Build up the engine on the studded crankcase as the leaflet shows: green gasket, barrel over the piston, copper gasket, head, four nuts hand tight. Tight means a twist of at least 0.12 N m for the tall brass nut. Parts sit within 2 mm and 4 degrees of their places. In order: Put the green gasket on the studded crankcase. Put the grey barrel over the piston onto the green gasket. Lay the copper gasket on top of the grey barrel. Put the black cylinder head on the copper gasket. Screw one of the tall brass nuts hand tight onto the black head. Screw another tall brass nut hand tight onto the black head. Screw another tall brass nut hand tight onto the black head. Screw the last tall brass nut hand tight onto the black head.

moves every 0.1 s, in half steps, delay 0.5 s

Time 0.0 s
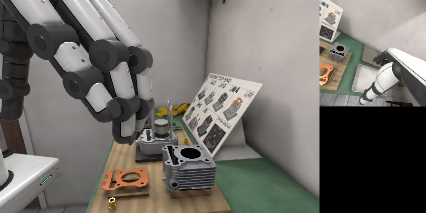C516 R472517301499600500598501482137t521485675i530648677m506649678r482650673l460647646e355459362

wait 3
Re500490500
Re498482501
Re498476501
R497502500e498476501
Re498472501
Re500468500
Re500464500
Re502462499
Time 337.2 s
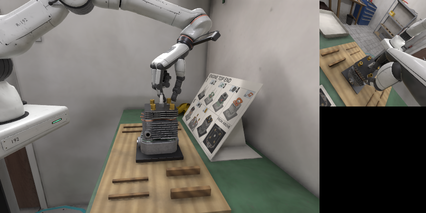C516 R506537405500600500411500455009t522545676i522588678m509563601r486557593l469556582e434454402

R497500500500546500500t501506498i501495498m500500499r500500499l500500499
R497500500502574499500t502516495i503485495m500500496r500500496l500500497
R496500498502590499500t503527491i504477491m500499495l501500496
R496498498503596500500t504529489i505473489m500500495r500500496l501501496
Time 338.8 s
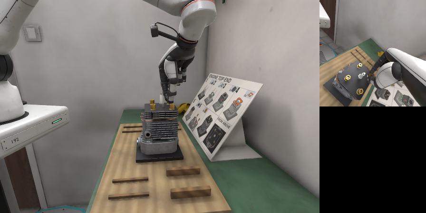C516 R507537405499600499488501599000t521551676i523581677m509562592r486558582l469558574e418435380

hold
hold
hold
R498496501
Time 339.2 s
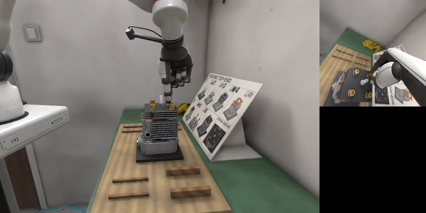C516 R507537405500600500523500597000t521552676i523582677m509564589r485560580l469560572e411430380

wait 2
R497496500500486500500t502512496i501490496
R497496500500468500500t501504499i501497499
R497498503500440500500t500499500i500501500
R497498503500416500500t500499500i500501500
R497500500498406501500t499499499i499502500
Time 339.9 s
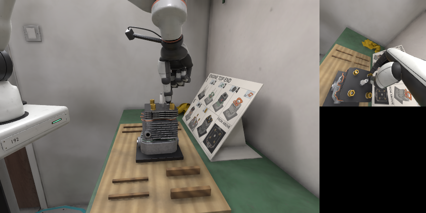C516 R507537405501600499522500597000t521551676i523581677m509564589r486561579l469560572e410430380

R497500500498404501500t499499499i499503500
R497500500498404504500
R497502500498402504500i500501500
R499504498497402503500t499501500
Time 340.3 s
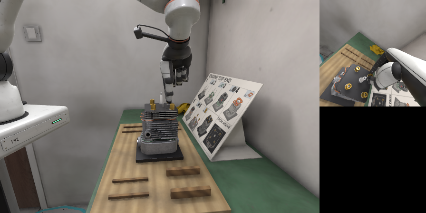C516 R507537405501600500489500599003t522549677i523582677m509564589r486561579l469560572e416434380

R497502497496402501500
R497502497496402501500t500499500i500501500m500498506r500497504l501498504
R497500497497406503500i499502501m500499506r500496505l500498504
R496500495497410503500t500498501i499503501m500498511r500497509l501497508
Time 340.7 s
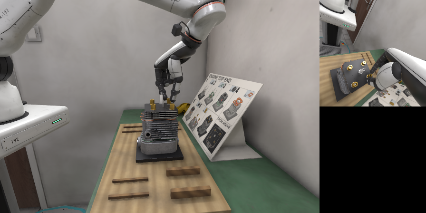C516 R506537406502600500426501567007t522547676i522585677m509564589r486561579l469560572e431448385

R496498495496424501500l500499505
R496496498497456500500m499501506l500500504
R496496498m499500503r500500503l501500502
R497500497497498500500m499500503r500500503l501500502
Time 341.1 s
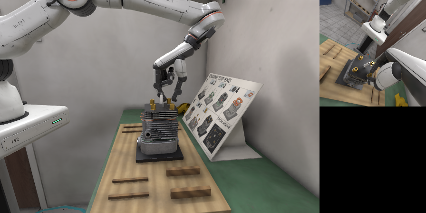C516 R507537405501600501401501490007t521546676i522586677m509562593r486558583l469558575e437458397

Rm500500503r500500503l501500502
Rm500500503r500500503l500500502
hold
Rl501499501
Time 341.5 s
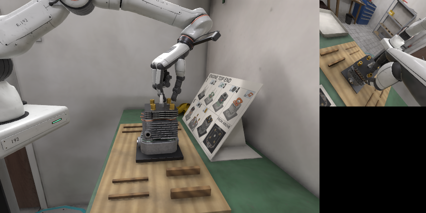C516 R507537405500600500411500455009t521545677i522588678m509562601r486557589l469557580e435455401

R496498495l501499501
hold
hold
Rl500500501
hold
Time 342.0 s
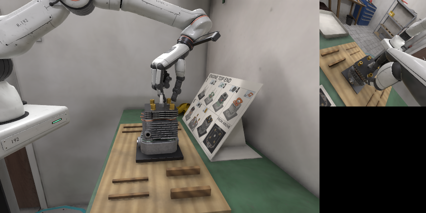C516 R507537405500600499411500455009t521545677i522588678m509561605r486557593l469556583e435455402

hold
R499498498t500506500i500495500
R500498497502502499500
R500498497502508499500t500502500i500499500
R499498498500518500500t501508498i501492498m500500498r500500498l501500498
R497500500500544500500t500502499i500498500m500501500r500499500l501500500
R497500500502572499500r500500501
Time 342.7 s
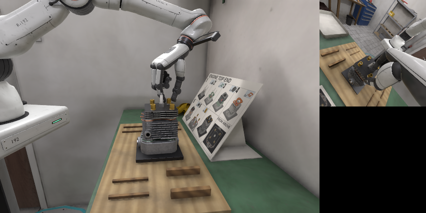C516 R506537405500600499411500455009t521545677i522588678m509561605r486557594l470556585e434455402

R497500500502588499500t500503499i500498499m500500501r500500501
R497500500503596500500t501508498i501492497m500500496r500501497l500500497
R497498500503600500500t502509498r500500496l501500496
R497496500504598499500i501491497m500500495r500500496
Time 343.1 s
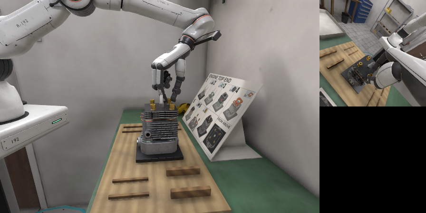C516 R507537405500600499404500472000t521550677i522582678m509562604r486557593l470556584e437457400

R497496500504600499500t502510497m500500496r500500496l501501496
R497496500503600497500t501510497m500500496r500500496
R499496498503600497500m500500496r500500496l500501497
R499494498505600496500m500500496r500501496l500501497
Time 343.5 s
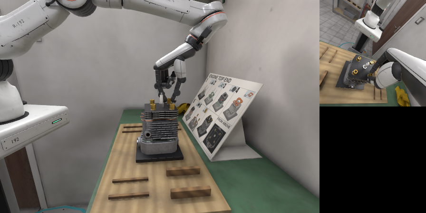C516 R507538405500600498408501540000t521551676i523582678m509563602r486557591l470556582e437456390

R499494498502600496500m500500496r500501496l500501497
R499496498502594496500m500500496r500501496l500501497
R499496498500558494500m500500496r499501496l500501497
R499496498500520494500m500500496
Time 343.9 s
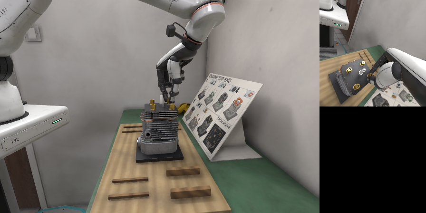C516 R507538405499600498451501587000t522551676i523581677m509563598r486557587l470557578e430447384

hold
Rm500501497r500502499l500501499
Rt500507498i501494498m500501499
R499496498500486500500t500502499i500498499m500500501r500501500
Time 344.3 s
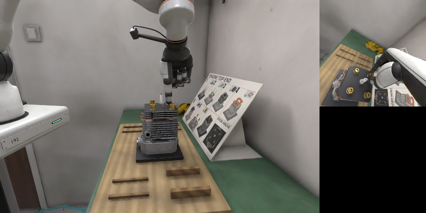C516 R507538405499600499521501598000t521551676i523582678m509563593r486558582l470558574e412431380

R497496500500468500500t500499500i500501500r500499501l500499501
R498496501500440500500t500498500i500501500
R498496501500416500500t500498500i500502500r500499500
R497500500498402501500t500498500i500503500
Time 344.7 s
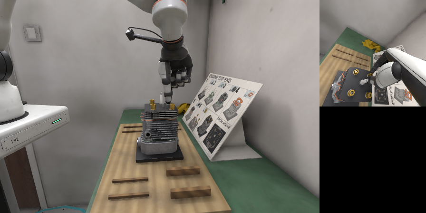C516 R507538405501600499522501598001t522551676i523582678m509564589r486559580l469559573e411430380

R496502498498402501500t499498500i499503500l501500500
R497502500500402503500t500498500
R496502498498402504500t500498500m500499501r500500501l501500501
R497504497497404503500i500501500m500500503r500500505l500500504
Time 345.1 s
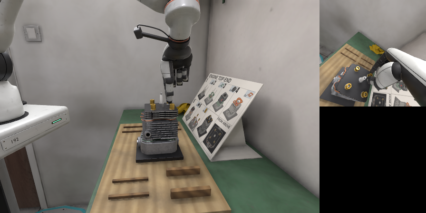C516 R507537405501600500489501599004t522548677i523583678m509564591r486559581l468559573e417434380

R497502497496402501500i500502500m500496507r500499505l500499505
R497502497496402501500m499499510r500499509
R497500500496404501500m499501507l502496505
R497500497496412501500m499501506r500500506l501497505
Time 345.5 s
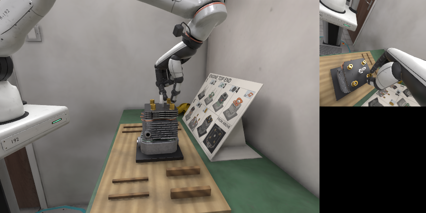C516 R507537405502600501425501566008t522546677i522586678m509563591r486558581l469559573e432448385

R497498497496424501500m500500503l501498504
R495496497496454501500m500500503r500500502l500500502
R496496498497482500500m500501503l500501502
hold
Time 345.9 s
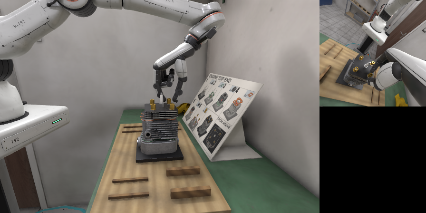C516 R507537405501600501401501489008t522545677i522588678m509561600r486557590l469557579e437458397

hold
R497498497500502500500t500502500i500499500
R497498497500504500500t499505500i500496500
R497498497500508500500
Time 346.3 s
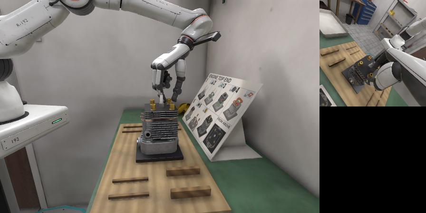C516 R507537405500600500411500455009t522545677i522588678m509562604r486557593l470555583e435455401

R497498500500518500500i500496500
R497500500502544499500t500502499
R497500500502570499500t501511497i501490497m500500497r499500498l501500498
R499498498502588499500t502520493i503481493m500499495r500500496l501501496
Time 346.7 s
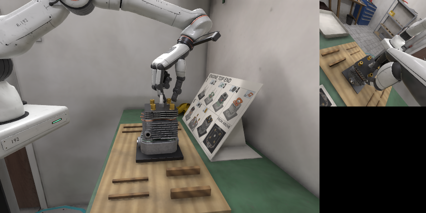C516 R507537405500600499410500456007t522547677i522587678m509562606r486557593l469556584e435455402

R497498500503596500500t503522492i504479492r500500496
R496498498503598500500t503520493m500500495r500500496l501501496
R496496498504600499500i503481493m500500495r500500496l501501497
R497496500504598499500r500500496l501501497
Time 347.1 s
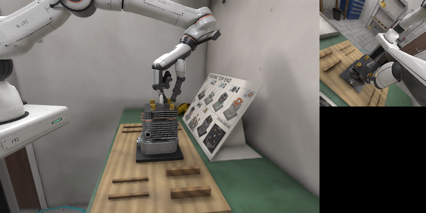C516 R507537405501600499401501486001t521551676i522583678m509562605r486557593l470556584e437458398

R497496500504598499500i503483493m500500496r500501496l500501497
R499496498503600497500t503519493i503484494m500500496r500501496l500501497
R499496498502598496500
R497494500502598496500t502519494m500500496r499501496l500501497
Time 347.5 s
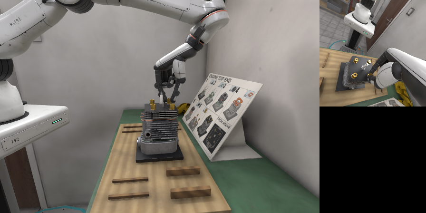C516 R507538405500600498418501557000t521552676i523581677m509562599r486557588l470557579e435453388

R496496498503592495500
R497496497502558496500t502520493m500501496r499502498l500501498
hold
Rt503518494m500501498r500502499l500500499
